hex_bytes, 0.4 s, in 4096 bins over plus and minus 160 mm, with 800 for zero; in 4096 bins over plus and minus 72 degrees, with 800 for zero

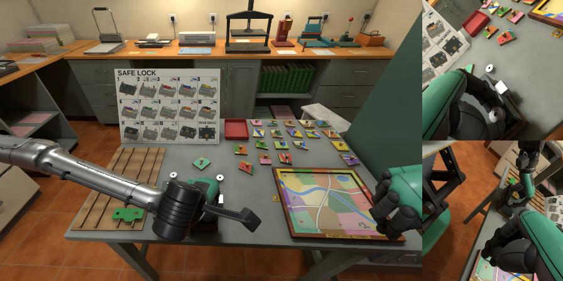R 287 303 122, 1 100 0, -100 1 8, 0, tips 15 58 119, 22 45 123, 5 40 120, -10 42 57, -21 42 52. L -9 428 223, 1 100 0, -23 0 -97, 17, tips 15 -30 124, 24 -62 126, 7 -61 125, -10 -43 56, -22 -42 51. Base. Head 6 34. Camera 1306, -1 66 76, 100 1 0

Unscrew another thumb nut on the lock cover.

800800800800800800FFF8008008008008008008008008008008008008008008007FC8008007FE7FD48CFA4800800800800800800800800800800800800800800800800800800800800
